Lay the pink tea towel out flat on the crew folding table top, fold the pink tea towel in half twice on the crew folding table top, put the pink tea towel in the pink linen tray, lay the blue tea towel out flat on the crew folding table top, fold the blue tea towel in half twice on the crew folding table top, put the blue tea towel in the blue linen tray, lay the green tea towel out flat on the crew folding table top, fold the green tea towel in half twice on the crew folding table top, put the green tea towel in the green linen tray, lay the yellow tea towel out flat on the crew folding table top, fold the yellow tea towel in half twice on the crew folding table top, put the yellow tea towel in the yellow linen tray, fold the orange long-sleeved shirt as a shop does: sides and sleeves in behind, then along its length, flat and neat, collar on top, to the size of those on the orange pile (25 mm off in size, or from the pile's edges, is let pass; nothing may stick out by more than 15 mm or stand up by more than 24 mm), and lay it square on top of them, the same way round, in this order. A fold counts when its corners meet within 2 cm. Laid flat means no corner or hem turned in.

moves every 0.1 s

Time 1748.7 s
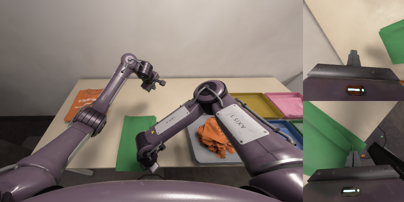C550 R497675281501600500567500426002e549565310 L504620382523588542448547429000e444589301 E500550

L475497497504492496500e454488502
L471509489501492497500e453487499
L469518480498492497500e452487495
L468525472494493497500e454487491
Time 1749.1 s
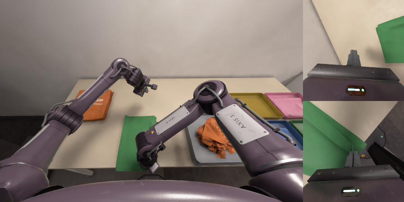C550 R497676281501600500567500426002e550565310 L491625376522587545459550423000e423585300 E500550

L467531465491493497500e457485489
L466535457488493497500e459484486
L465537451486492498500e462485484
L466536447485492498500e466485483
